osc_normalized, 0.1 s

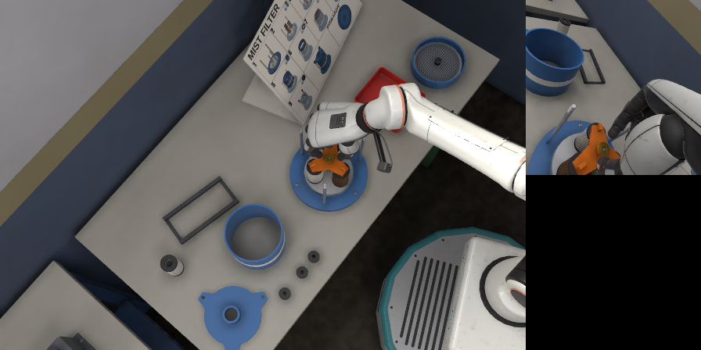R 574 -171 1012, 0 0 -100, 99 15 0, 18, tips 22 38 176, 22 92 177, 9 62 104, -14 57 93, -30 55 84. Camera 474 298 2308, 18 -27 -95, -95 -29 -9

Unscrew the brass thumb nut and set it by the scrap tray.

[-0.002, -0.004, -0.006, 0.000, 0.000, 0.000, 0.70, 0.000, 0.000, 0.000, 0.000, 0.000, 0.000, 0.000, 0.000, 0.000, 0.000, 0.000, 0.000, 0.000, 0.000, 0.000]
